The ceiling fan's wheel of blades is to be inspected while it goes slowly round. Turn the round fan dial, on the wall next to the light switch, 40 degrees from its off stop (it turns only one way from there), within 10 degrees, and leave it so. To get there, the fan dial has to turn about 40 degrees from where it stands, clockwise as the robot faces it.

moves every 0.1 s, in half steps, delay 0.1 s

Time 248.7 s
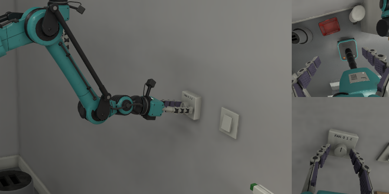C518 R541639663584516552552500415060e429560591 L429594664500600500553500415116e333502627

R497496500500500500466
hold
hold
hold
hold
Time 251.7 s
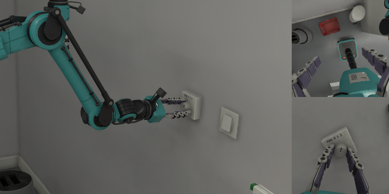C518 R541640662579511560540564435036e432562588 L429594664500600500553500415116e333502627

hold
hold
hold
hold
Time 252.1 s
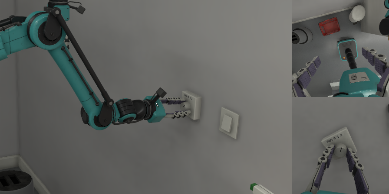C518 R541640662579511560540564435036e432562588 L429594664500600500553500415116e333502627

hold
hold
hold
hold
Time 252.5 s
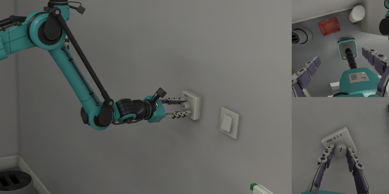C518 R541640662579512560540564435036e432562588 L429594664500600500553500415116e333502627

hold
hold
hold
R497496500500500500533
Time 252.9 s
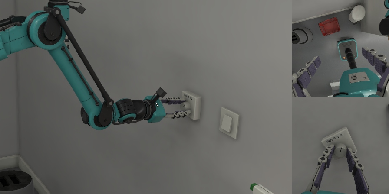C518 R541640662579512560540564435036e432562588 L429594664500600500553500415116e333502627

hold
hold
hold
R496496496
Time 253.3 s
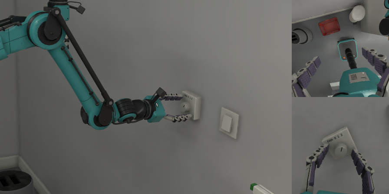C518 R541640663579512560540564435070e432562588 L429594664500600500553500415116e333502627

R482494484
R461492468
R433486448
R413482434
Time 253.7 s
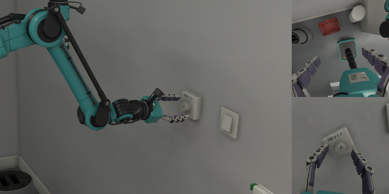C518 R537639660579512560540564435070e431560588 L430594664500600500553500415116e333502627

R409482432
R419484440
R447490460
hold
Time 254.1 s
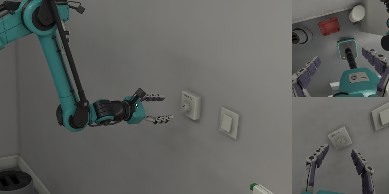C518 R524637650579511560540564435069e429552585 L429594664500600500553500415116e333502627

hold
hold
hold
hold
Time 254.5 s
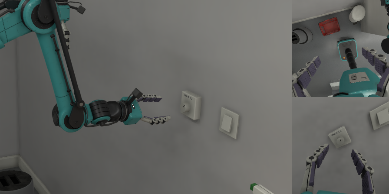C518 R521637647579512560540564435070e429550584 L430594664500600500553500415116e333502627

hold
hold
hold
hold
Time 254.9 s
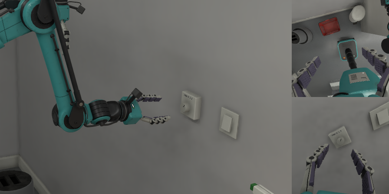C518 R521637647579512560540564435069e429550584 L429594664500600500553500415116e333502627

hold
hold
hold
hold
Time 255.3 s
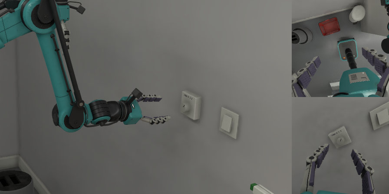C518 R521637647579512560540564435070e429550584 L429594664500600500553500415116e333502627

hold
hold
hold
hold
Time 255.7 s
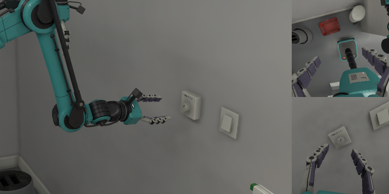C518 R521637647579512560540564435070e429550584 L429594664500600500553500415116e333502627

hold
hold
hold
hold
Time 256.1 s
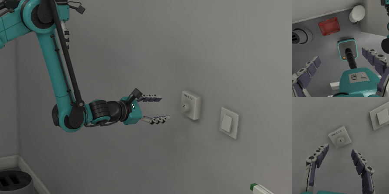C518 R521637647579512560540564435070e429550584 L429594664500600500553500415116e333502627

hold
hold
hold
hold
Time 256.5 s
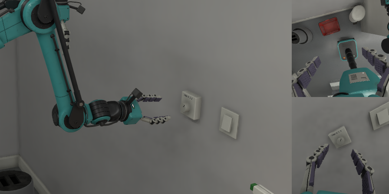C518 R521637647579512560540564435070e429550584 L429594664500600500553500415116e333502627

hold
hold
hold
hold
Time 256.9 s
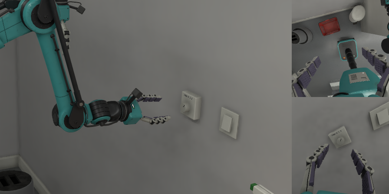C518 R521637647579512560540564435070e429550584 L429594664500600500553500415116e333502627

hold
hold
hold
hold
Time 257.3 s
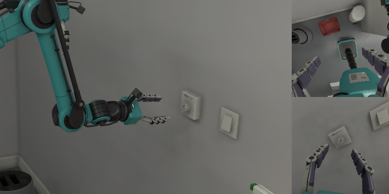C518 R521637647579512560540564435070e429550584 L429594664500600500553500415116e333502627

hold
hold
hold
hold
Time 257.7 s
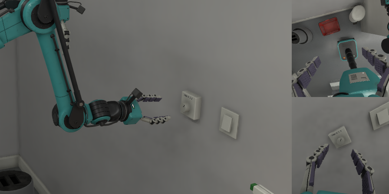C518 R521637647579512560540564435070e429550584 L429594664500600500553500415116e333502627

done
